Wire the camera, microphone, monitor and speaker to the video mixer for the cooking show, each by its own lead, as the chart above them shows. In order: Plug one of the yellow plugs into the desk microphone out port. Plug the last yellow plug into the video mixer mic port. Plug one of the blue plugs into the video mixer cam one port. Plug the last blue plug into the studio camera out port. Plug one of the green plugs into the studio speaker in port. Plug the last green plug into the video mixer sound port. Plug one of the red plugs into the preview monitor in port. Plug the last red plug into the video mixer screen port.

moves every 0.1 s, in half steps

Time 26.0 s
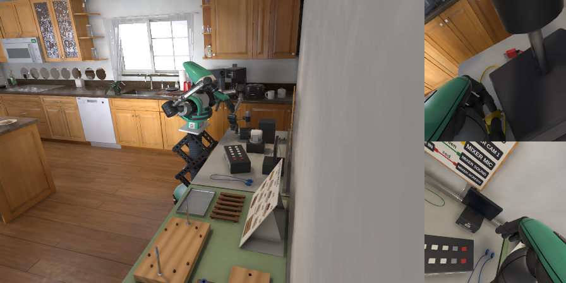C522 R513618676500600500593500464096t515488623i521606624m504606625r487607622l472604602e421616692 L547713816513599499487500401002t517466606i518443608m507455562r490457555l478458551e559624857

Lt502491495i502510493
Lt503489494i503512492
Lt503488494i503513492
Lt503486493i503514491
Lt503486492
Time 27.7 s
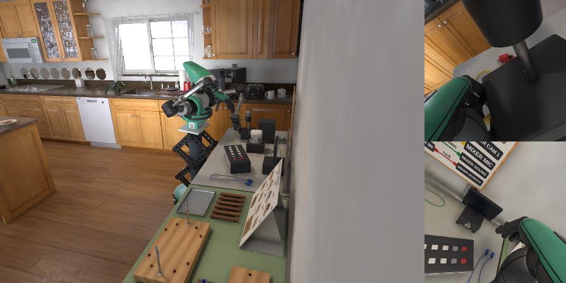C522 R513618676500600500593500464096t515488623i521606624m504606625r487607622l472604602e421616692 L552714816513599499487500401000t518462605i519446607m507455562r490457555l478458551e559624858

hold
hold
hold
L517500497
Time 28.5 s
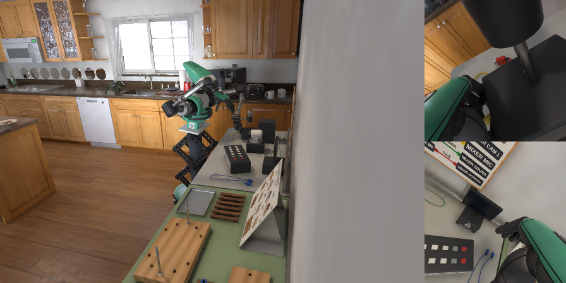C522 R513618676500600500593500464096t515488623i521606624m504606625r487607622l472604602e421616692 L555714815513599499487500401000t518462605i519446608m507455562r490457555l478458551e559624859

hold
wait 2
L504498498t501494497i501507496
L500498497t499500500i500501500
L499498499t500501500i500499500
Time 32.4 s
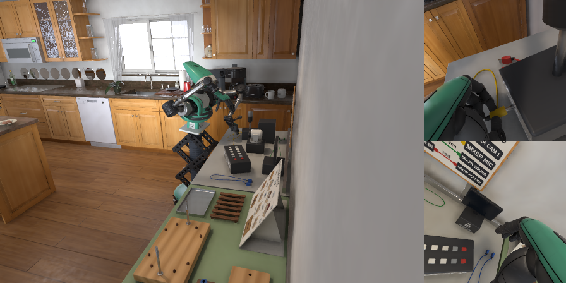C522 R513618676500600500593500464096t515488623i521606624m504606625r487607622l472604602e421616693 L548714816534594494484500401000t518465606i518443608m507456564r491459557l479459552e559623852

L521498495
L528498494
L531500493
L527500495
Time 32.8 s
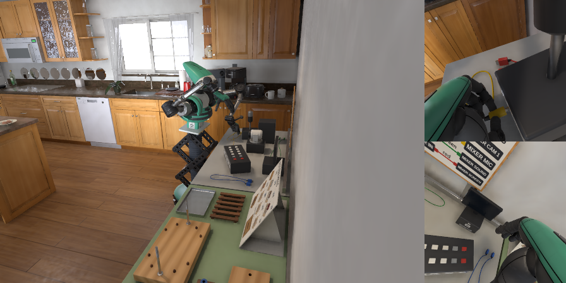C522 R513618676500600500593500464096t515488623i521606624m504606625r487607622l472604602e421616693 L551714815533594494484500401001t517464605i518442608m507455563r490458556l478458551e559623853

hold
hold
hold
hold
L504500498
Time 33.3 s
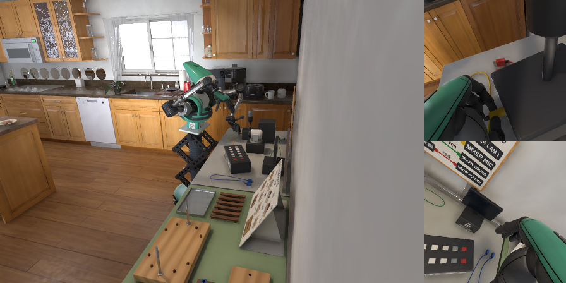C522 R513618676500600500593500464096t515488623i521606624m504606625r487607622l472604602e421616693 L553714815534594494484500401001t517464605i518442608m507455563r490458556l478458551e559623853

L499500499
L496500499
L496500499
L496500499
hold
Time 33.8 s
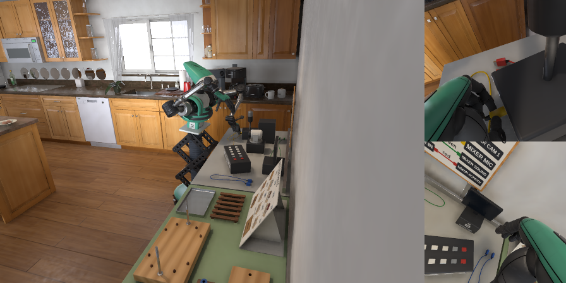C522 R514618676500600500593500464096t515488623i521606624m504606625r487607622l472604602e421616693 L552714815534594494484500401001t518464606i518443608m507455563r490458556l478458551e559623853

hold
Lt501490495i502512494
L500500500t499500500i500501500
Lt500501500i500499500
Lt500501500i500499500
Lt500502499i500499499
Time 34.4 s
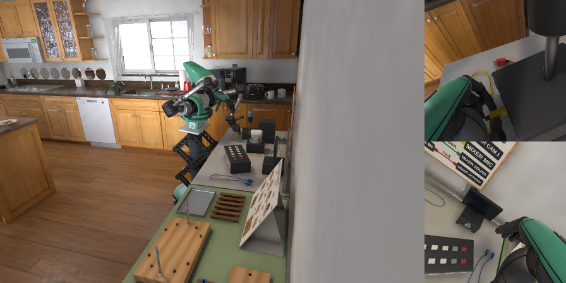C522 R513618676500600500593500464096t515488623i521606624m504606625r487607622l472604602e421616693 L552714815534594494484500401003t518466606i518440608m507455563r490458556l478458551e559623853

Lt500503500i500498499
Lt499508500i499492499m500501504r500500503l500501503
Lt499506501i499492500m500501506r500501504
Lt499503500i499496500m500500506r500503504l501502506
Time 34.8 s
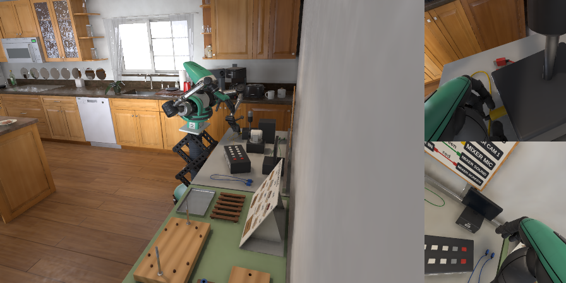C522 R513618676500600500593500464096t515488623i521606624m504606625r487607622l472604602e421616693 L552714815534594494484500401013t517473606i517433607m507456566r490458559l478459553e559623853

Lm499500506r500501505l500501503
Lt500499500i500501500m499500505r500500504l500500503e505518513
Lm500500504r500499503l500500502e508546527
L500500500r500500502e508564535
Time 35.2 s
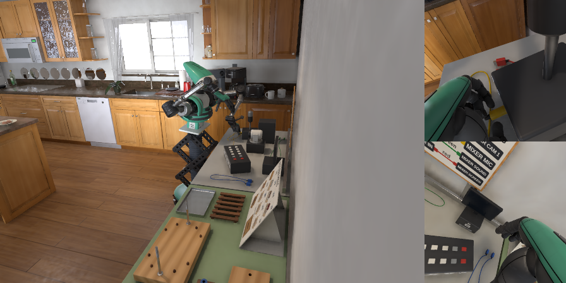C522 R513618676500600500593500464096t515488623i521606624m504606625r487607622l472604602e421616693 L552714815533594494484500401013t517473606i517433608m506456573r490460564l478460558e560627856

Lr500500502l501500501e505564535
Ll501500501e501558528
hold
Ll500501501
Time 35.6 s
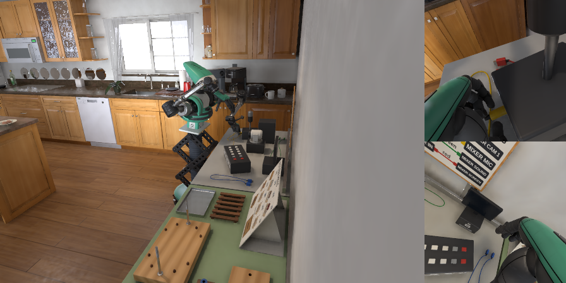C522 R513618676500600500593500464096t515488623i521606624m504606625r487607622l472604602e421616692 L552714815533594494484500401013t517472606i517433607m506456574r490460566l479460559e560638861

hold
hold
L497496500
L484478502e501476493
L473458502e500446483
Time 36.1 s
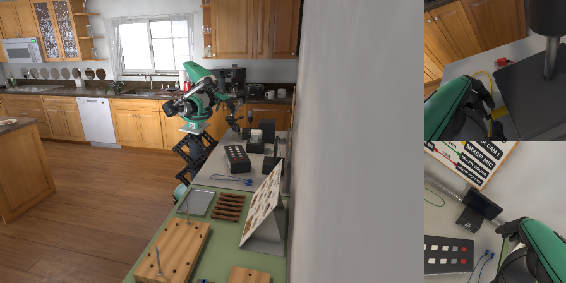C522 R514618676500600500593500464096t515488623i521606624m504606625r487607622l472604602e421616692 L551713815534594494484500401013t517472606i517433607m506456574r490460566l478461560e560636861

L478436488494496500500e495414479
L495418468486490500500t500501500i500499500e485390481
Re500500500 L514408447479486499500e478390488
L531402433475482501500e479416502
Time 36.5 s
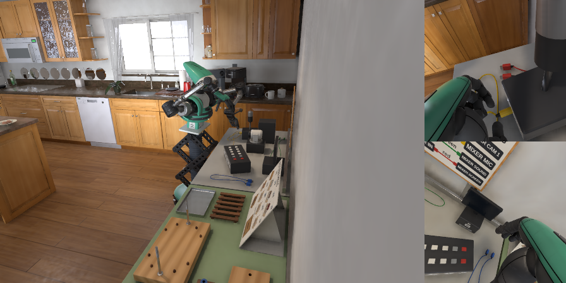C522 R513618676500600500593500464096t515488623i521606624m504606625r487607622l472604602e421616693 L550697809535593488490491401014t517473606i517433608m506456574r490460566l478461560e558616857

L543400425472480501500e485448510
L552400425470480502500e489468512
L552398431468476502500e490474513
L546398442465470502500e491476516
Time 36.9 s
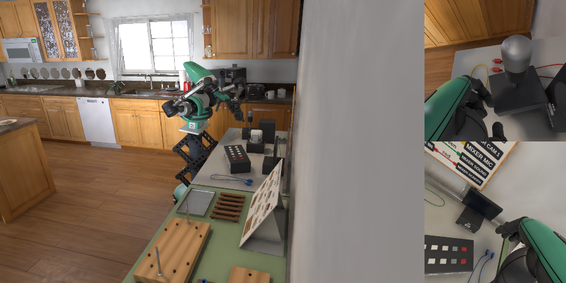C522 R513618676500600500593500464096t515488623i521606624m504606625r487607622l472604602e421616693 L559677794537589474505471405014t517473606i517432608m506456574r490460566l478461560e555608859

L546390463458460504500e491478538
L546384492452452507500e489480564
L540392530449446510500e487490592
L531408557454446511500e483500605
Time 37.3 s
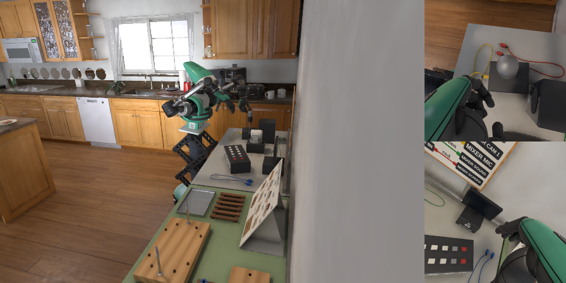C522 R513618676500600500593500464096t515488623i521606624m504606625r487607622l472604602e421616693 L569654790544581460535444425014t517473606i517432608m506456574r490460566l478461560e553604871

L517432566464452512500e480506600
L507454559473464511500
L501476534486480506500
L500492511
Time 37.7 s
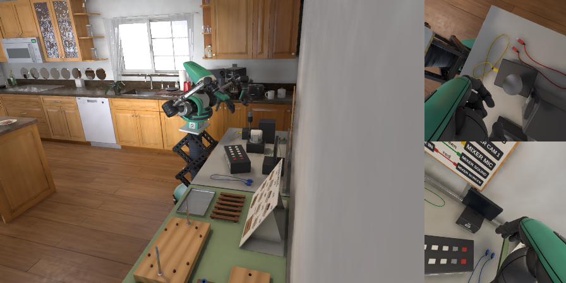C522 R513618676500600500593500464096t515488623i521606624m504606625r487607622l472604602e421616693 L571643802549575456556434450014t517473606i517432608m506456574r490460566l478461560e549605887

hold
L501500499500500500500
hold
B500498500
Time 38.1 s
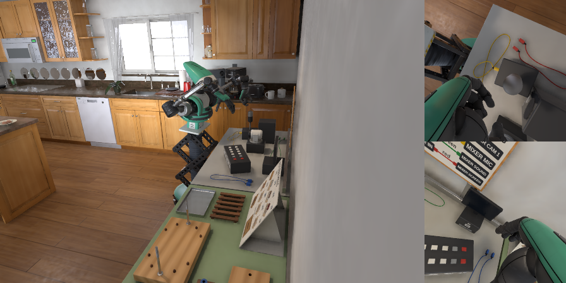C522 R513618676500600500593500464096t515488623i521606624m504606625r487607622l472604602e421616693 L571643802549575456557434451014t517473606i517432608m506456574r490460566l478461560e549605887

B499494499
B498489499
B497484499
B497479498
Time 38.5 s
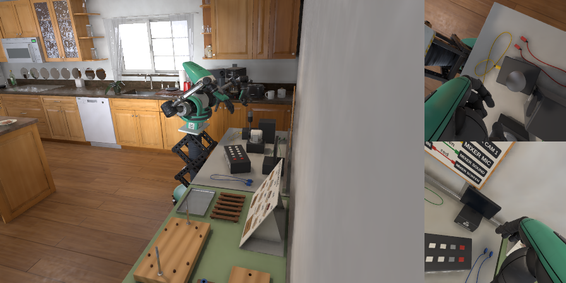C522 R511618673500600500593500464096t515488623i521606624m504606625r487607622l472604602e419616689 L569643798549575456557434451014t517473606i517432608m506456574r490460566l478461560e547605884

B496475497
B496471497
B495467497
B495462497
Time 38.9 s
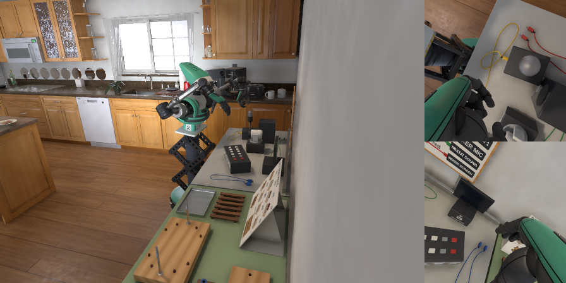C522 R504618662500600500593500463096t515488623i521606624m504606625r487607622l472604602e412616679 L564643787549575456556434450014t517473606i517432608m506456574r490460566l478461560e542605873

B494459496
B493455496
B492453496
B492450496
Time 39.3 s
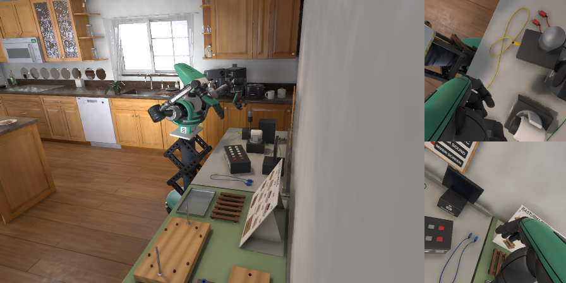C522 R494618645500600500593500462096t515488623i521606624m504606625r487607622l472604602e401616664 L554643770548575455556434450014t517473606i517432608m506456574r490460566l478461560e534605856

B492448495
B492445495
B492444495
B491443494
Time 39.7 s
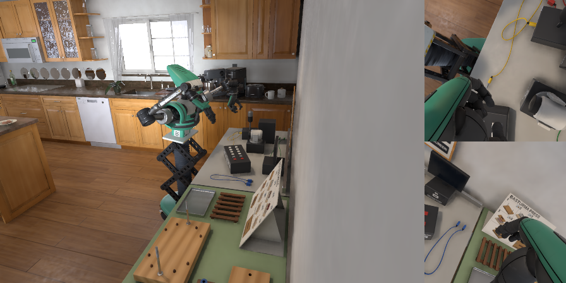C522 R480618625500600500592500461096t515488623i521606624m504606625r487607622l472604602e388616645 L542643749548575455555434449014t517473606i517432608m506456574r490460566l478461560e523605835

B491442494
B491441494
B491442495
B491442495
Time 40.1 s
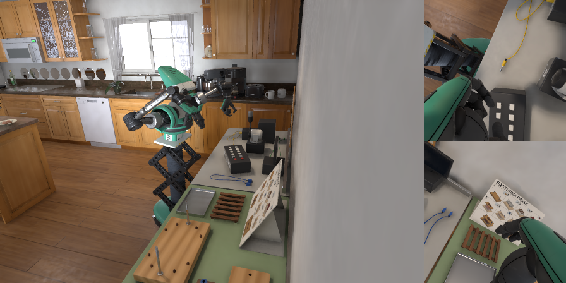C522 R465618604500600500591500459096t515488623i521606624m504606625r487607622l472604602e373616625 L529643727547575454554434448014t517473606i517432608m506456574r490460566l478461560e511605813

B491443495
B492444495
B492446495
B492448495
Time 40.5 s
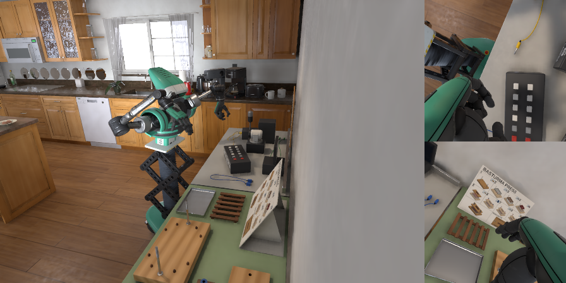C522 R450618584500600500591500458096t515488623i521606624m504606625r487607622l472604602e359616606 L516643705547575453553434447014t517473606i517432608m506456574r490460566l478461560e500605792

B492450495
B493453495
B493455496
B494459496
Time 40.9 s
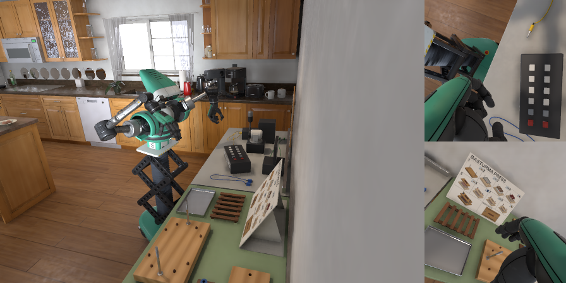C522 R437618566500600500590500457096t515488623i521606624m504606625r487607622l472604602e346616590 L505643687546575453553434446014t517473606i517432608m506456574r490460566l478461560e490605774

B494463497
B495467497
B495470497
B497475497
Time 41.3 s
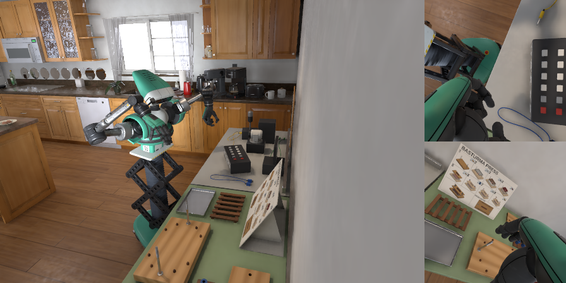C522 R428618554500600500590500456096t515488623i521606624m504606625r487607622l472604602e337616579 L496643674545575452552434446014t517473606i517432608m506456574r490460566l478461560e482605762

B497480498
B498484499
B498489499
B499494499
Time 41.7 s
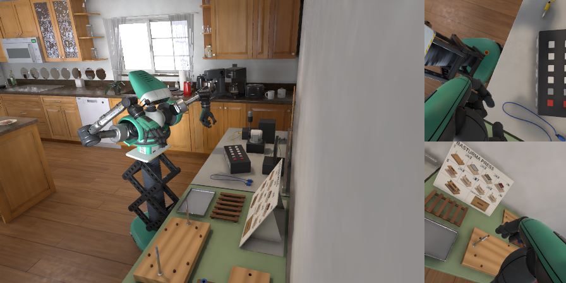C522 R423618548500600500590500456096t515488623i521606624m504606625r487607622l472604602e333616573 L492643668545575452552434446014t517473606i517432608m506456574r490460566l478461560e479605755

hold
hold
hold
hold
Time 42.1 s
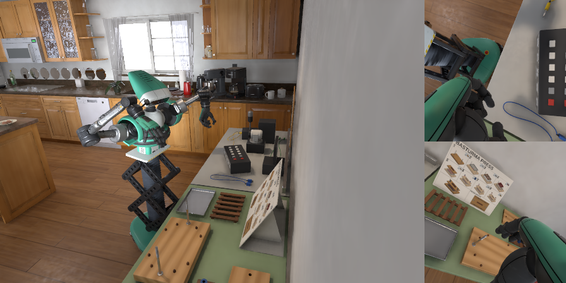C522 R423618548500600500590500455096t515488623i521606624m504606625r487607622l472604602e332616573 L492643668545575452552434446014t517473606i517432608m506456574r490460566l478461560e478605755

hold
L506512522490490505500
L516528550481478512500
L522542581468464522500
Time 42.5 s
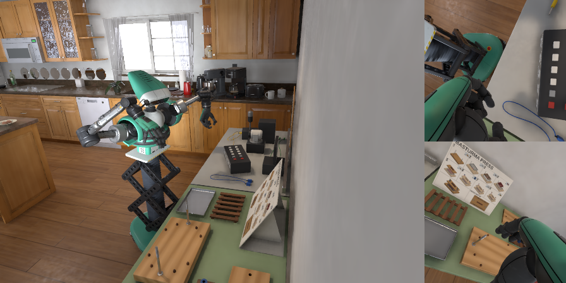C522 R423618547500600500590500455096t515488623i521606624m504606625r487607622l472604602e332616573 L494645672546574450558433454014t517473606i517432608m506456574r490460566l478461560e477609762

L525548598461452532500
L530554605459440541500
L528556601459432549500
L528554595463428553500
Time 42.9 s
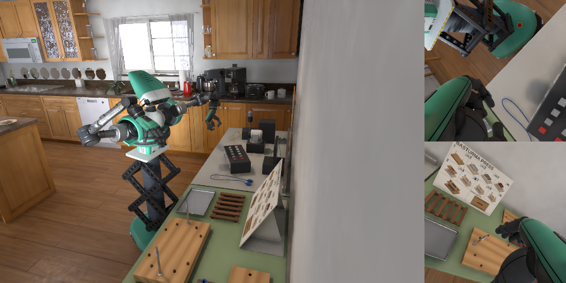C522 R423618548500600500590500455096t515488623i521606624m504606625r487607622l472604602e332616573 L499656692547572449584446501014t517473606i517432608m506456574r490460566l478461560e465626787

L527552591466426556500
L526550586472426559500
L528550581475426559500
L530550576480428559500
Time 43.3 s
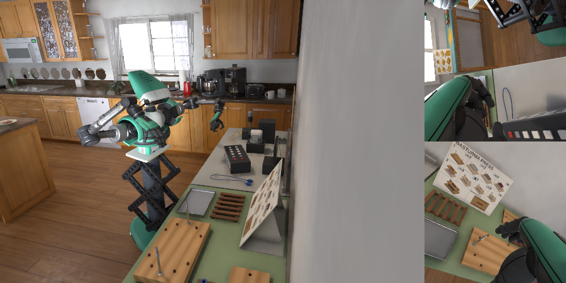C522 R423618548500600500590500455096t515488623i521606624m504606625r487607622l472604602e332616573 L505667710541580456583488555014t517473606i517432608m506456574r490460566l478461560e449635800

Re500500500 L529550574482426560500e450524524
L529548574485424560500e451524520
L529546574488424560500
L529548574490424560500
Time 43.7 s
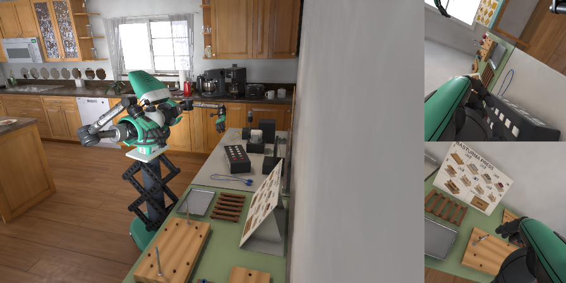C522 R423618548500600500590500455096t515488623i521606624m504606625r487607622l472604602e332616573 L510677726525590465540524589014t517473606i517432608m506456574r490460566l478461560e439639804

L529548571492422558500
L527550570495422555500
L525552567496420554500
L523554563497418552500
